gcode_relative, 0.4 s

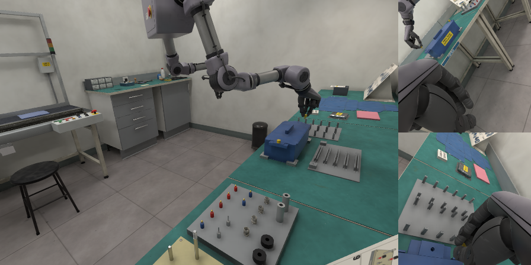R 539 -322 136, 5 1 -100, 99 14 5, 2, tips 16 36 124, 21 50 124, 5 57 126, -12 43 55, -28 40 51. L 407 324 133, 5 -9 -99, 10 99 -9, 8, tips 15 -35 124, 21 -58 125, 5 -58 125, -11 -40 66, -27 -38 59. Base. Camera -273 -985 427, 34 87 -36, 92 -39 -6

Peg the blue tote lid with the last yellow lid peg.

T1 G91 G1 X-10.5 Y24.6 Z-6.6 A-0.4 B-0.2 C2.6 S0.0
T2 G91 G1 X0.0 Y0.0 Z0.0 A0.0 B0.0 C0.0 S8.0
